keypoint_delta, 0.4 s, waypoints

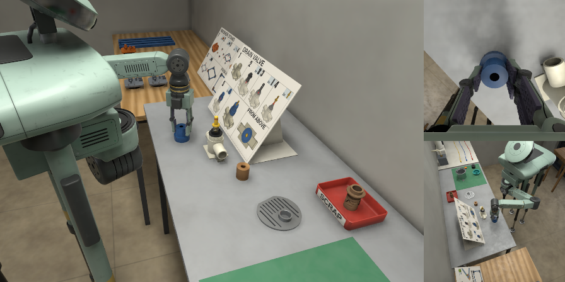R -99 564 907, 0 100 0, 97 0 -23, 40. Base. Camera 611, 1 56 83, 100 -2 0

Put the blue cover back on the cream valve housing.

R528381484510499474488500524 B500500500
